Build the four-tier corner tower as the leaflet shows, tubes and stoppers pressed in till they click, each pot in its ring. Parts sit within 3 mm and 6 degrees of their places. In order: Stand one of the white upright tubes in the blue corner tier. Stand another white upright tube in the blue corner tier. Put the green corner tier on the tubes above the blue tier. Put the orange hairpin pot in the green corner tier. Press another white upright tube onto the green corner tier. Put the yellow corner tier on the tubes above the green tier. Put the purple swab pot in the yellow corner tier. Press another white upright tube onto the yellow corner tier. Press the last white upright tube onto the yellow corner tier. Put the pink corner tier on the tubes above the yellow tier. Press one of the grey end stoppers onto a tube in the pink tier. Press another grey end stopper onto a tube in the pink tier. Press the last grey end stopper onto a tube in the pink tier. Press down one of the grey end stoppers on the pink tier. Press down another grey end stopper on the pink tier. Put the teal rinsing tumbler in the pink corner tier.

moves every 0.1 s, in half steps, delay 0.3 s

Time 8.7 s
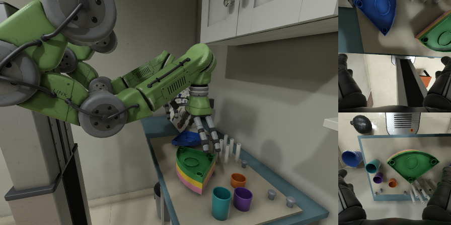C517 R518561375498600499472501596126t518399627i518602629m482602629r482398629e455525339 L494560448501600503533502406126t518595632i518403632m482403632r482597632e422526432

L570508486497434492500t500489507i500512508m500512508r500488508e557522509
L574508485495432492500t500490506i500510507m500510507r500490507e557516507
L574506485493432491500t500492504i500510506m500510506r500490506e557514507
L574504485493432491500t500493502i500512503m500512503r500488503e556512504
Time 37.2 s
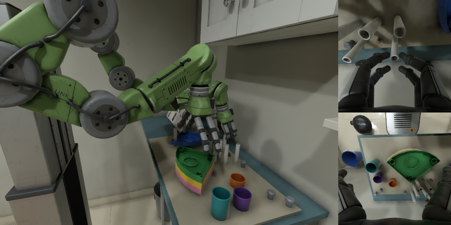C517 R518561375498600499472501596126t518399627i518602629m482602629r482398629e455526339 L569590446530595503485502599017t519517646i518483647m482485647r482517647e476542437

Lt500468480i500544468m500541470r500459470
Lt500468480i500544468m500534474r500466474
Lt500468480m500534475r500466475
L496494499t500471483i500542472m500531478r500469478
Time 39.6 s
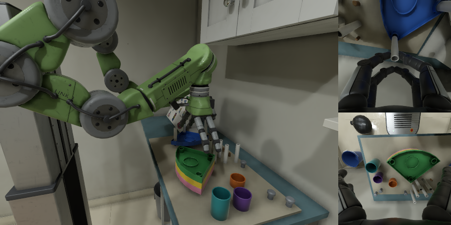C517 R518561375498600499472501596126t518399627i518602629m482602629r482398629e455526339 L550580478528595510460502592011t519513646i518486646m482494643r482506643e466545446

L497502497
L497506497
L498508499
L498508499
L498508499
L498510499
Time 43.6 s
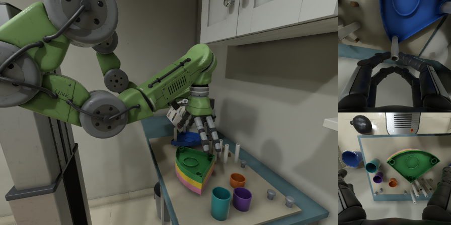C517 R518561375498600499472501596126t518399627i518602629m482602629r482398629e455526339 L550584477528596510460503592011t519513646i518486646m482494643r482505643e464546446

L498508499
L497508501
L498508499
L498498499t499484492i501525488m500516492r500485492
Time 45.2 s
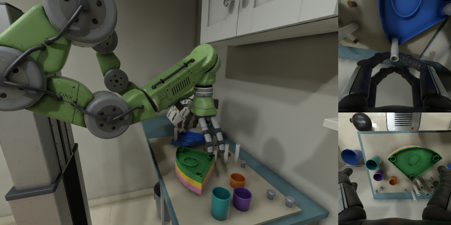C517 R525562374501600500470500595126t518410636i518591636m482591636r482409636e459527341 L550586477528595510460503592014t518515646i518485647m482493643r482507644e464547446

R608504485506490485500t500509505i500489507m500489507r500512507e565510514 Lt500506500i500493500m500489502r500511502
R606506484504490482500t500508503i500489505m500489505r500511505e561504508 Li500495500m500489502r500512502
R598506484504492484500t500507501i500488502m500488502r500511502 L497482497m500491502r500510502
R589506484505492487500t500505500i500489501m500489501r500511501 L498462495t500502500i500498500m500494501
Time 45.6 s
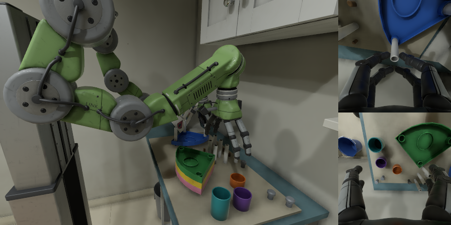C517 R544562371507600503465500594126t518423645i518580643m482580643r482420643e469530344 L550587477528595510460503592020t518518646i518482646m482490643r482510644e464547446

R571502488504494489500t500503500i500488500m500488500r500513500 L493444478504516506500t500507500i500493500m500490501r500509501
R550504493502496490500t500504500i500488500m500488500r500512500 L483444455507534511500t500512500i500488500m500486501r500513501
R525502497501498492500t500508500i500488500m500488500r500512500 L472458427510550514500t500516501i500484500m500483501r500517501
Rt500509500i500488500m500488500r500512500 L462478407509560516500t500517500i500482500m500482500r500519500
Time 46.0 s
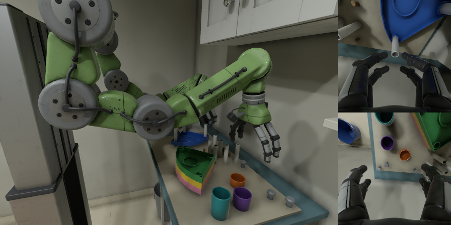C517 R566564368515599507459500591116t518432647i518564647m482564647r482436647e485530346 L550580476527596510464501593031t518524646i518476646m482478646r482522646e465546446

Rt500509500i500488500m500488500r500512500 L459492393508564518500t500518500i500482500m500481500r500519500
Rt500509500i500488500m500488500r500511500 L461500387508564518500t500518500i500481500m500481500r500519500
Rt500509500i500495500m500495500r500505500 L462508390508564518500t500518500i500481500m500481500r500519500
Rt500509500i500496500m500496500r500504500 L463512394506566517500t501518500i500481500m500481500r500519500
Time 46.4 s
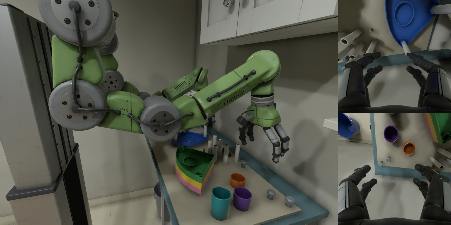C517 R570565368518598507458501591094t518441647i518551647m482551647r482450647e486531346 L544575462522597507497493600066t518542647i518459647m482460647r482540647e463545442

Rt500510500i500498500m500498500 L464512397504566518500t501516500i500482499m500482499r500518499
R499498502t500500499i500496500m500496500r500504500 L463510400503566516500t500513499i500483497m500482497r500518497
Rt500510499i500479497m500479497r500521497 L460512397501566515500t500515495i500483493m500483493r500517493
Rt500502500i500499500m500499500r500501500 L457516392499564515500t500516491i500483490m500483490r500517490
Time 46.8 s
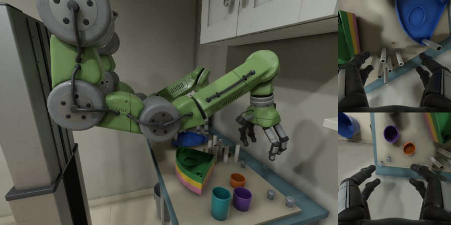C517 R569565368518598507458501591075t518452647i518543647m482543647r482457647e486531346 L536576440513599505543490590114t518565647i518435647m482436647r482564647e458545434

Rt500504500i500504500m500504500 L455520391497564514500t500520486i500481488m500481488r500518488
Rr500490501 L454524395498564512500t500516487i500484489m500484489r500516489
L459524410496558509500i500489493m500489493r500511493
L467524428496546509500i500495497
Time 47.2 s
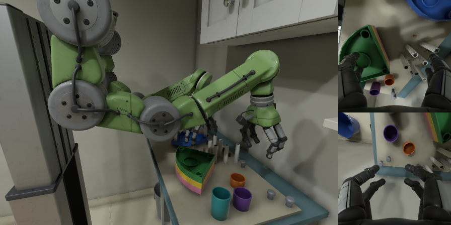C517 R570564368518598507458501591059t518459647i518533646m482533646r482467646e486531346 L529579419504600502579495561126t519585640i518415639m482415640r482585640e455543429

L478526451496528505500
L487530472
L493524489
L496514499
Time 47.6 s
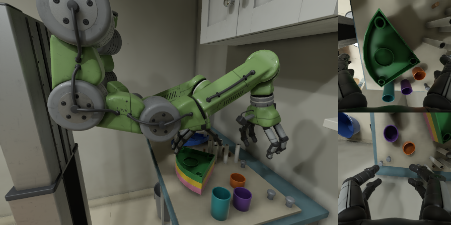C517 R570564368518598507458501591065t518459646i518540646m482540646r482460646e486531346 L521585401497600501597502525126t519598629i518401631m482401631r482599631e452544424

hold
L497500501500500500500
hold
hold
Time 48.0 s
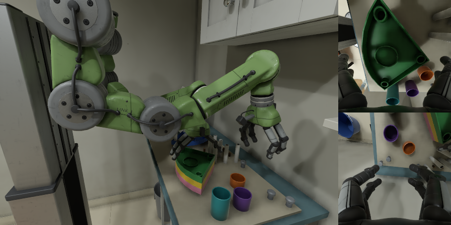C517 R570564368518598507458501591065t518459646i518540646m482540646r482460646e486531346 L520588399497600500597502525126t519598629i518401631m482401631r482599631e451546424

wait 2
R496496500
hold
R496498500
hold
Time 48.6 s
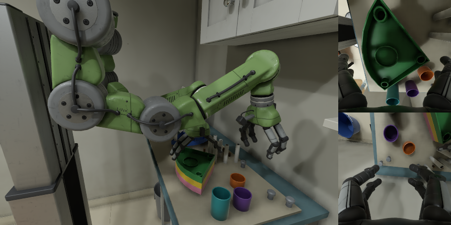C517 R570564368518598507458501591065t518459646i518540646m482540646r482460646e486531346 L521588399497600500597503525126t519598629i518401631m482401631r482599631e451545424

hold
L497512501
L497524501
L496528500
L496524500t500497503i500503502m500503502r500497502
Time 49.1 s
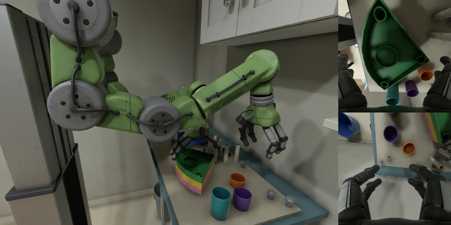C517 R569564368518598507458501591065t518459646i518540646m482540646r482460646e486531346 L521588399497600500597503525126t519598629i518401631m482401631r482599631e451546424

L496516500t500492508i500509506m500509506r500491506
L496508499t500488509i500513508m500513508r500487508
L498504499t500487509i500511507m500512507r500488507
Lt500487508i500509506m500509506r500491506
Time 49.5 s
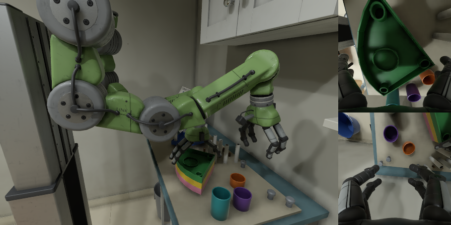C517 R569564368518598507458501591065t518459646i518540646m482540646r482460646e486531346 L520594399497600500597503525126t519596631i518403632m482402632r482598632e450548424

Lt500494504i500511507m500511507r500489507
L497498501t500503499i500501501m500499500r500495504
L497498501t500490503i500521507m500520507r500483506
L499494502t500474507i500543510m500541510r500460509
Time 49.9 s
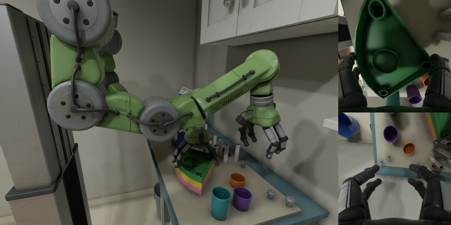C517 R569564368518598507458501591065t518459646i518540646m482540646r482460646e486531346 L520595399497600500597503525126t519583641i518414639m482414639r482585639e450548424

L499484502t500461508i500560508m500559508r500442507
L499474504500498500500r500443507
L498464512500488500500t497463508
L498456527500476500500i500557507
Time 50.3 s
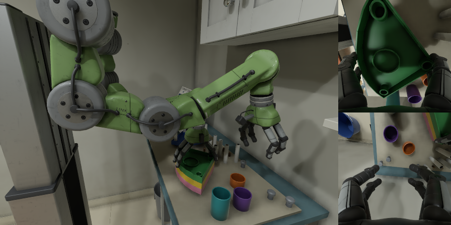C517 R569564368518598507458501591065t518459646i518540646m482540646r482460646e486531346 L520594399497600500597503525126t520581641i518419641m482419641r482581641e450547424

L499456549500462500500
L499462570500452500500
Re502502501 L497468593500444500500e488480525
L493470609500440500500i501557507m501554507r501446507
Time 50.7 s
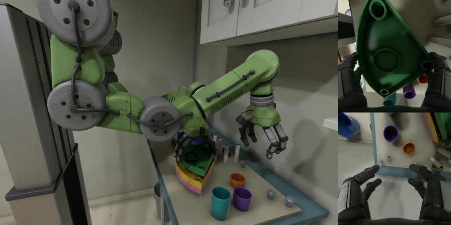C517 R569564368518598507458501591065t518459646i518540646m482540646r482460646e486531346 L520586403497600500593502536126t522580642i518419641m482420641r482580642e450545425

L496470612502436501500t495463508i501557507m501554507r501446507
L503474610501436503500i502557507m502554507r502446507
L508472608502436501500i502556507m502554507r502446507
L508472608502436501500i502556507m502554507r502446507
